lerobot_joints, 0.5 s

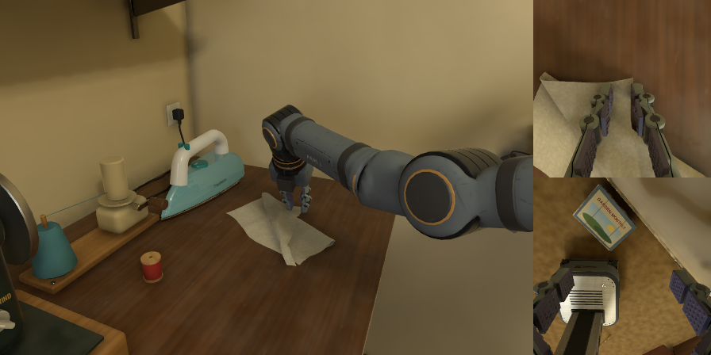R joints 25 0 90 0 -115 0, 531 -217 -20, 0 0 -100, 0 -100 0, 106. L joints 60 12 33 28 -76 -55, 738 261 22, 35 -32 -88, -68 -73 -1, 22. Torso joints 593. Camera 76 600 406, 85 -34 -40, -37 -93 1
{"right_j1.pos": 25.4, "right_j2.pos": 0.1, "right_j3.pos": 89.7, "right_j4.pos": 0.1, "right_j5.pos": -115.0, "right_j6.pos": 0.0, "right_grip.pos": 100, "left_j1.pos": 59.7, "left_j2.pos": 11.6, "left_j3.pos": 33.3, "left_j4.pos": 28.4, "left_j5.pos": -76.1, "left_j6.pos": -54.6, "left_grip.pos": 21, "t1.pos": 593.1}

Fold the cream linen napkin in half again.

{"right_j1.pos": 25.5, "right_j2.pos": 0.0, "right_j3.pos": 89.5, "right_j4.pos": 0.0, "right_j5.pos": -115.0, "right_j6.pos": 0.0, "right_grip.pos": 100, "left_j1.pos": 60.9, "left_j2.pos": 11.4, "left_j3.pos": 30.5, "left_j4.pos": 28.2, "left_j5.pos": -75.4, "left_j6.pos": -55.1, "left_grip.pos": 11, "t1.pos": 592.6}
